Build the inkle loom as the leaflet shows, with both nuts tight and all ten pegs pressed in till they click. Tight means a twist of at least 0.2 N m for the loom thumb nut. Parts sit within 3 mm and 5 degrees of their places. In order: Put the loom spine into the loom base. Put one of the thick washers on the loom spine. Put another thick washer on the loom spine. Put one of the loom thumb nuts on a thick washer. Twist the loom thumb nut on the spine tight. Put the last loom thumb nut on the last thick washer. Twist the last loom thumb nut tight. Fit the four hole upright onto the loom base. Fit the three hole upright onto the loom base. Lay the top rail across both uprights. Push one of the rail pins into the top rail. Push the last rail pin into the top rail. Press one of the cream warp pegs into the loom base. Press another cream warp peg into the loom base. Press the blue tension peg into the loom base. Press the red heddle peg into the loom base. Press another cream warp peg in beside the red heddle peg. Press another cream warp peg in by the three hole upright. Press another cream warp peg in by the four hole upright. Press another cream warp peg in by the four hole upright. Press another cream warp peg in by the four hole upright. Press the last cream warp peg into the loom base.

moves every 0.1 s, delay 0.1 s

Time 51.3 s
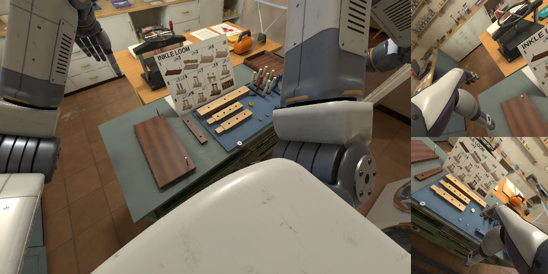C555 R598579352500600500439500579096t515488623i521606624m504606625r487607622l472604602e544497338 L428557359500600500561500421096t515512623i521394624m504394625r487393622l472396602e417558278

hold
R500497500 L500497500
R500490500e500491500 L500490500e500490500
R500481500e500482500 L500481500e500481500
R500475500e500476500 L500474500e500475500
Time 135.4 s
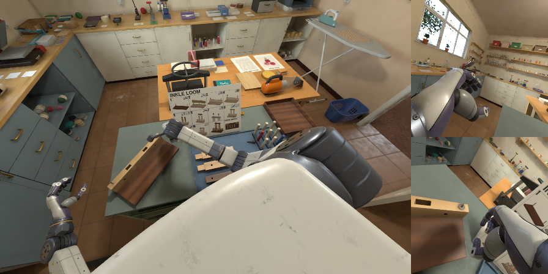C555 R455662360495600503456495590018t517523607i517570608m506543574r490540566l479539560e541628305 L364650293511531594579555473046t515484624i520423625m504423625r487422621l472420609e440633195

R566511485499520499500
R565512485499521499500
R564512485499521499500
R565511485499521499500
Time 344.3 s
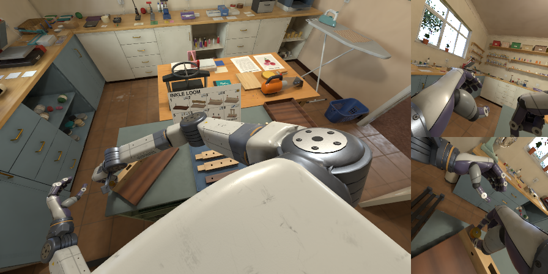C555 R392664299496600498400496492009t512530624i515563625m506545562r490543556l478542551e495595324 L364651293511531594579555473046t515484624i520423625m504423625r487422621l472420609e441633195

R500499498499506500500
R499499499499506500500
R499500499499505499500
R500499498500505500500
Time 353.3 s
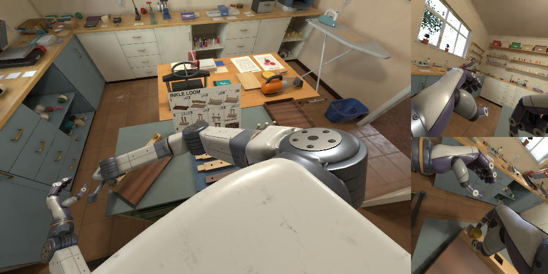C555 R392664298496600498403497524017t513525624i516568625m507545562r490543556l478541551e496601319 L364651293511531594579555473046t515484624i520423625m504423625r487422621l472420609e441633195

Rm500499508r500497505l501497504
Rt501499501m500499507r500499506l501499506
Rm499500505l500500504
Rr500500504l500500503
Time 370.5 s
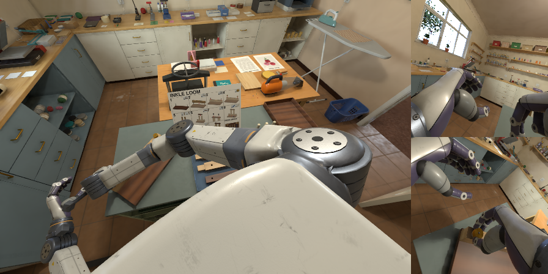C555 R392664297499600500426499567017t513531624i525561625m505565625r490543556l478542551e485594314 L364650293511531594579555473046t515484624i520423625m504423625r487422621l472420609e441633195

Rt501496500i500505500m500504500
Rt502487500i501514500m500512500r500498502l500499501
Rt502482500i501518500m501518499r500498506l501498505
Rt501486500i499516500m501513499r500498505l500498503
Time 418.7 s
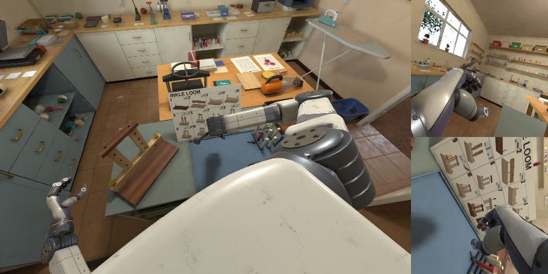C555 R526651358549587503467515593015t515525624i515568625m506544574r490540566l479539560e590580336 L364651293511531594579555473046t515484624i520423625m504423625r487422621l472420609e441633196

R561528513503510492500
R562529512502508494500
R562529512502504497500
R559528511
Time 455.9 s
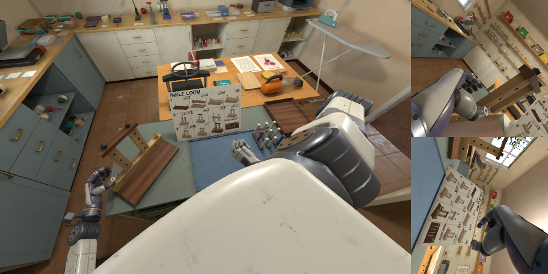C555 R542637336516526595405477522018t515523624i516570626m507544574r490540566l479539559e603574327 L396650305548508587588500452044t515483624i521424625m504424625r487423621l473421609e432629181

R562514511499510494500
R561515510499509493500
R563517510499509493500
R565517510499509493500
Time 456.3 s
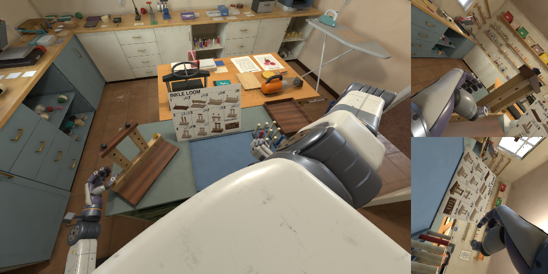C555 R571643342532524592408487536018t515523624i516570626m507544574r490540566l479539559e608566325 L396650305548508587588500452044t515483624i521424625m504424625r487423621l473421609e432629181

R565515511499510494500
R564513512499510494500
R563513513499510494500
R554511510499508494500
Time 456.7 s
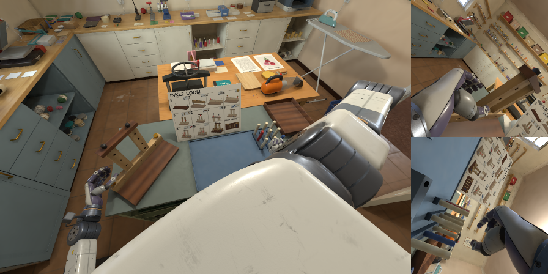C555 R598649346545522586412495547018t515523624i516570626m507544574r490540566l479539559e609563324 L396650305548508587588500452044t515483624i521424625m504424625r487423621l473421609e432629181

R540509506499506496500
R522505502500504498500
R508502501500502499500
hold
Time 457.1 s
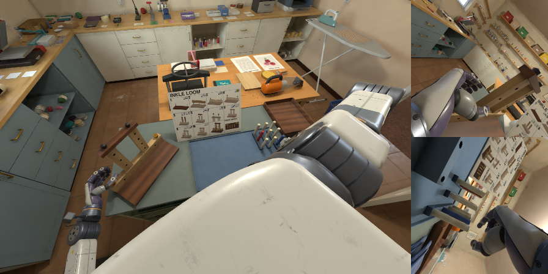C555 R612652349552520583415499553018t515523624i516570626m507544574r490540566l479539559e610564323 L396650305548508587588500452044t515483624i521424625m504424625r487423621l473421609e432629181

hold
hold
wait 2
L501499500
hold
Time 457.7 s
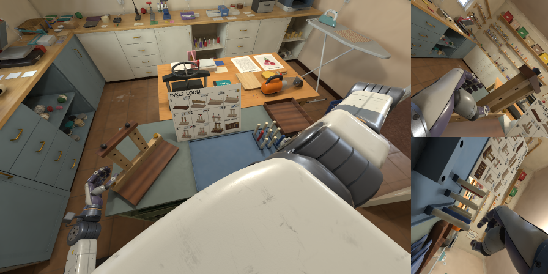C555 R612652349553520583416499554018t515523624i516570626m507544574r490540566l479539559e610564323 L396650305548508587588500452044t515483624i521424625m504424625r487423621l472421609e432629181

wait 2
Rt500499500i499501500
Rt500494501i500509501m499500507r500500503
Rt500482502i501517502m498509529r499499520l501496509
Rt500472500i504528500m496536547r497520547l499505534
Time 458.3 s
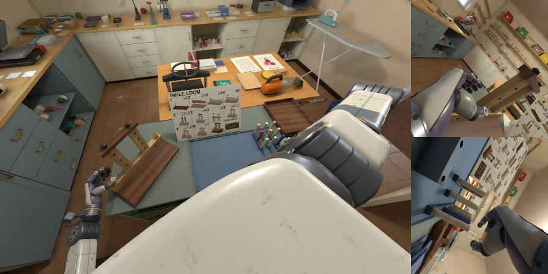C555 R612652349553520583416499554024t515520625i515575626m506544578r491540567l479539560e610564323 L396650305548508587588500452044t515483624i521424625m504424625r487423621l473421609e432629181

Rt501471498i505526498m497559542r497555552l495535548
Ri505518497m499554522r498566534l491564534
Rt500490498m501527504l493559510
Ri501503499m501511499r500518499l497532495
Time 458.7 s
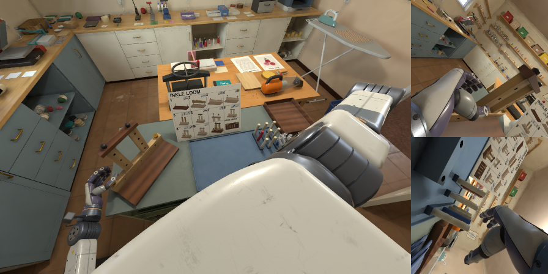C555 R612652349553520583416499554096t515490624i521604625m503601626r487595623l472583610e610564323 L396650305548508587588500452044t515483624i521424625m504424625r487423621l473421609e432629181

Rr500506499l500511495
Rt500509501i500490501m500491500r500491500l501490504 L500500502
Rt500514501i500488501m500488500r500489500l501488504 L502500506
R500502500t500515501i500487500m500488500l501490504 L504501511
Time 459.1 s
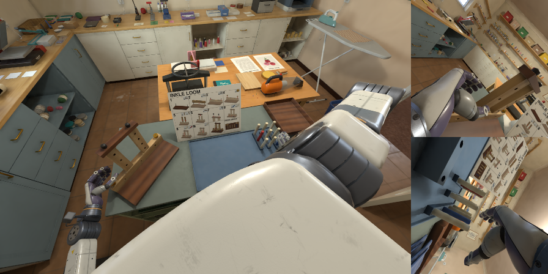C555 R612652349553520583416499554092t515493624i521599626m504600625r487600622l472595607e610564323 L396650305548508587588500452044t515483624i521424625m504424625r487423621l473421609e432629181

R499504500t500513500i500490500m500488500r500490499l500488501e497504503 L507502516
R499509500t500513500i500489500m500488500r500489500l500489500 L509503519
R498515501t500513500i500488500m500488500r500489500 L509502518
R499520500t500512500i500489500m500488500r500488500l500492499 L508501515
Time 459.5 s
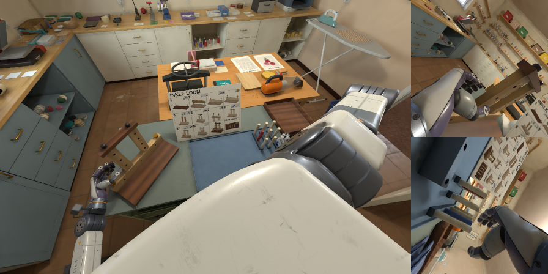C555 R612654349552520583416499554059t515510624i521584626m504584625r487586622l473578610e609566324 L399650312548508587588500452044t515483624i521424625m504424625r487423621l473421609e433630186

R499520500t500510500i500488500m500488500r500488500l500496500 L506500511
R500517500t500509500i500488500m500488500r500488500l500496500 L503500508
R500513500t500508500i500494500m500495500r500495500l500496500
R499508500t500503500i500495500m500495500r500494500
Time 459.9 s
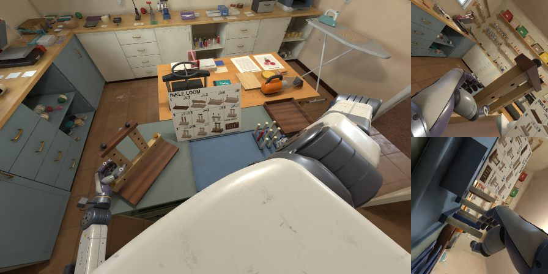C555 R612662349553520583416499554033t515522624i521570626m504570626r487572622l473573609e606573324 L401650316548508587588500452044t515483624i521424625m504424625r487423621l472421609e433631190

R500504500t500503500
Rt500502499i500496499
Rt500502500i500499500
hold
Rt500502500i500497500m500496499r500496500l500496500 Lt500497500i500504500m500503500r500503500l500505500
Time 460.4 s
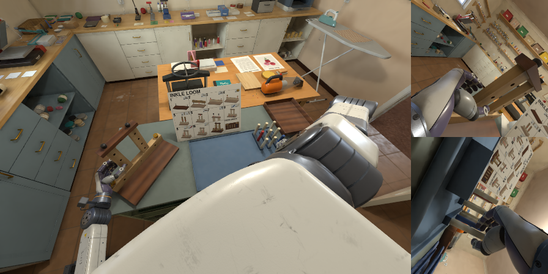C555 R612663349553520583416499554025t515527624i521566626m504567625r487567622l473570609e606575323 L401650316548508587588500452044t515483624i521424625m504424625r487423621l473421609e433631190

Rt500510500i500494500m500495500r500495500l500490500 Lt500495500i500505500m500505500r500505500l500506500
Rm500495500r500494500l500495500 Li500505500l500506500
Rt500504500i500495500m500496500r500494500l500495500 Lt500496500i500505500m500505500r500505500l500506500
Rt500499500i500499500m500495500r500495500l500497500 Lt500496500i500505500m500505500r500504500l500506500
Rt501508497i500495498m500498499r500495500l500495500 Lt500496500i500505500r500504500l500505500
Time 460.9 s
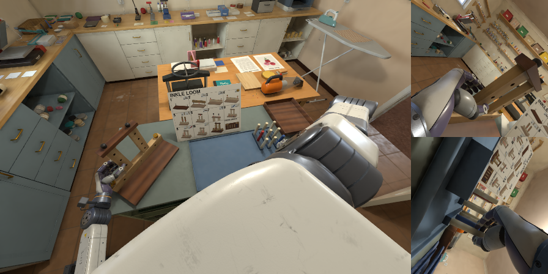C555 R612663349553520583416499554013t515534625i521562626m504562626r487562622l472563609e606575323 L401650316548508587588500452035t515478624i521429625m504428625r487428621l473427609e433631190

Rt502521492i499491496m500497498 Lt500496500i500505500m500505500r500504500l500505500
Rt503528489i499487495m500496497 Lt500496500i500505500m500505500r500504500l500505500
Ri499486495m501494497r501495498 Lt500496500i500506500r500504500l500505500
Rt503525489i500484494m501492497r501494498 Lt500495500i500506500m500505500r500504500l500504500
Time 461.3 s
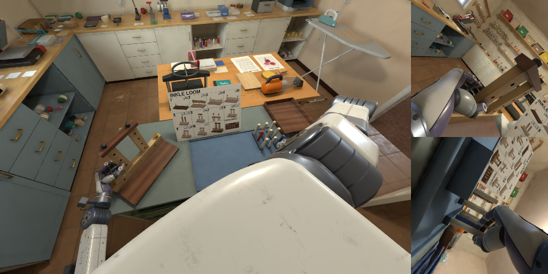C555 R612663349553520583416499554010t515536623i521560625m504561625r487557622l472558609e606575323 L401650316548508587588500452023t515474624i521436626m504435625r487433621l472434609e433631190

Rt503524490 Lt500501500i500504500m500505500r500504500l500504500
Rt502523490i499485494m500492497r500498499 Li500500499m500505500r500504500l500504500
Rt502522491r500501500 Lt501489497i500507498m500501499r500508500l500505500
Rt502521492i498486495m500493497 Lt502476493i500511496m500502498
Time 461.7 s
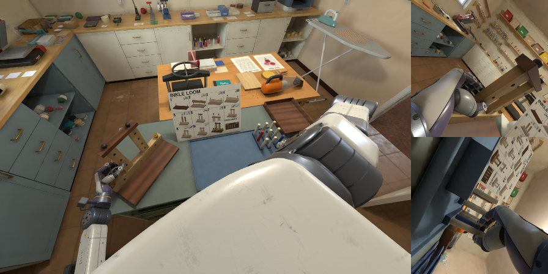C555 R612663349553520583416499554010t516536624i522561625m504562625r488553621l472558609e606575323 L401650316548508587588500452020t515474625i521439626m504439626r487438621l473440609e433631190

R500500500 L501500500t503466487i499517494m501505497r501503499
Rt502519492 Lt503467487i499517493m501507497r501506498
Rt502519493i500487495 Li499518493r501507497
Rt502518493 Lm500507497r501506498
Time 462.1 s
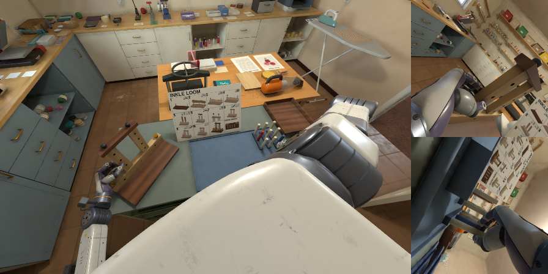C555 R612663349553520583416499554010t515536624i520561625m504562625r488554621l472558609e606575323 L401650316548508587588500452016t515471624i521440626m504439625r487439622l473443609e433631190

hold
hold
R500496500 L501501500
R500492500 L501502501
R500488499 L501503500500500500500
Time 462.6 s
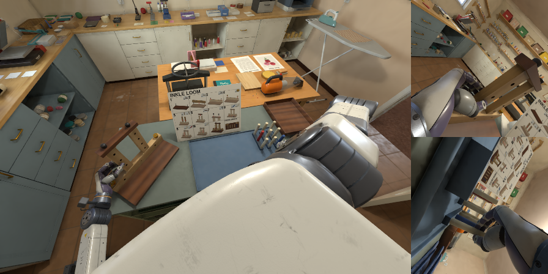C555 R612663349553520583416499554010t515536624i521561625m504562625r488554621l472558609e606575323 L401650316548508587588500452016t515471624i521440626m504439625r488439622l473443609e433631190

R499486499 L501504500
R493482498499501501500 L501506500
R485480497498503504500 L501507500
R465484494497507508500 L501508500
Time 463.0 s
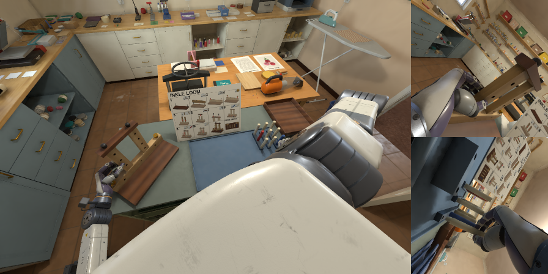C555 R611658348553520583416499554010t515536624i521561625m504562625r488554621l472558609e608569324 L401651316548508588588500452016t516471624i521440626m504439625r488439622l473443609e434631191

R445492493495510511500 L501509500
R431498496494511513500 L501510500
R429502499494511513500
R429502502494512513500 Lt500470488r500507497l500501500
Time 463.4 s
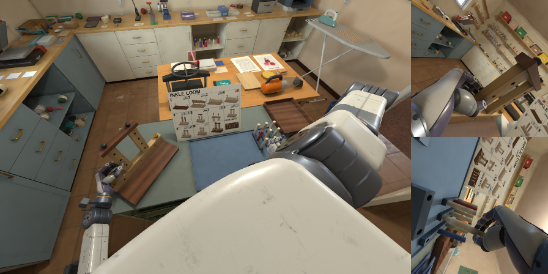C555 R592653345559533574424492564010t515536624i521561625m504562625r488554621l472558609e608566325 L401651316548507588588501452016t517470624i522440626m504439625r488439622l473443609e435632192

R430502502494512514500
R431502502494512514500
R431503500493512515500
R431504498492513516500
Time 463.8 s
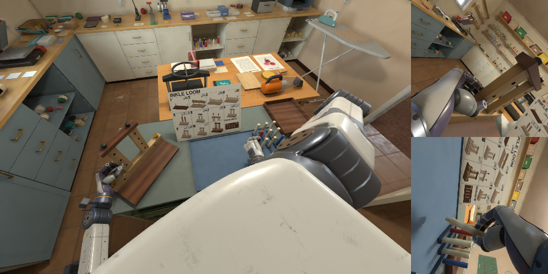C555 R564655345562550560438485577010t515536624i521561625m504562625r488554621l472558609e601577329 L401651316548507588588501452016t518471624i522440626m504439625r488440622l473443609e435632192

R434506495492514516500 Lt498470488i498519492l501501500
R441505492493514515500e463534507
R449504490494513514500e468532501
R453503489494511514500e480538483
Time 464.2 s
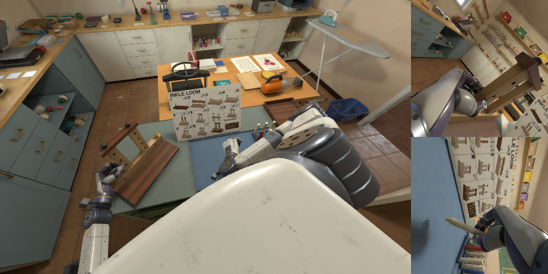C555 R538658342559569542458482589010t515536624i521561625m504562625r488554621l472558609e587591332 L401651316548507588588501452016t518471624i520440626m504439625r488440622l473444609e435632192

R457504487494511513500e491549461
R462502485494511512500e492552449
R462502484495511512500e485551446 Lt497470488m500506498
R455504480494512514500e472550444
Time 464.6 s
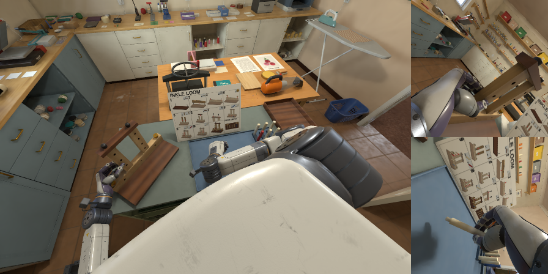C555 R520659335551582526476485596010t515536624i521561625m504562625r488554621l472558609e581609319 L401651316548507588588501452016t518471624i520440626m504439625r488440622l473444609e435632192

R447507476493514516500e458547442
R442508472493515517500e449540444 Lt496470488
R440507470493515517500e445532444
R440506471493514517500e444523448
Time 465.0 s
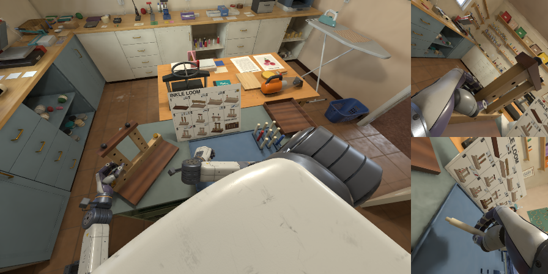C555 R500662325536593509498491600010t515536624i521561625m504562625r488554621l472558609e566628297 L401651316548507588588501452016t518471624i520440626m504439625r487440622l473444609e435632192

R440506473493514516500e446514458
R439508474493514516500e448507467 Lt495470488l501501499
R438509475493514516500e451502475
R439511476493514517500t501518493m500492496e458498491
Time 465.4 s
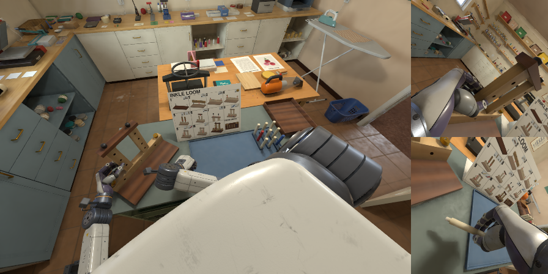C555 R475665312514599494519503598010t515536624i521561625m504562625r488554621l472558609e544634279 L401651316548507588588501452016t517471624i520440626m504439625r487440622l473444609e435632192

R440512476493514517500e463495508
R441514477492515517500e466494517
R441514476492515517500e466492519 Lt494470489r501507497l501500500
R442514476492514517500e468490519
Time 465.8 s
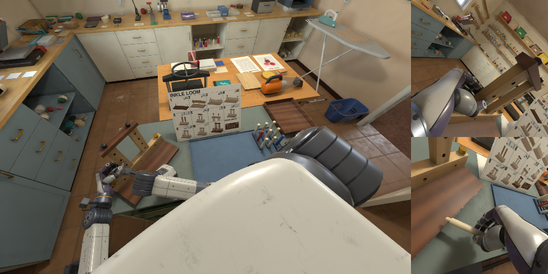C555 R450669302489598484535519592010t515536624i521561625m504561625r488554621l472558609e528633279 L401651316548507588588501452016t517471624i520440626m504439625r487440622l473443609e435632192

R445513478492513516500e470488519
R458509488494510511500e474489517
R476504497497505506500t501519492i499487495r500501501e484493511
R492501502
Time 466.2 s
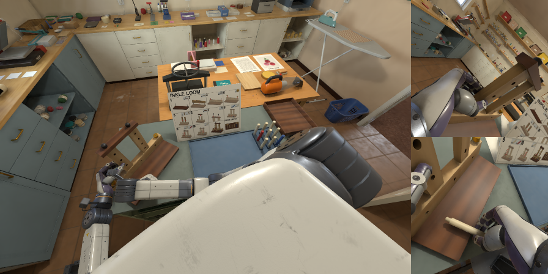C555 R428674293467592479545536582010t515536624i521561625m504561625r488554621l472558609e515629286 L401651316548507588588501452016t516471625i520440626m504439625r488440622l474443609e435632192

hold
R500500502t502520492i500486495m501492496r500502501 Lt494470488l499500500
hold
Rt502522492m501491496
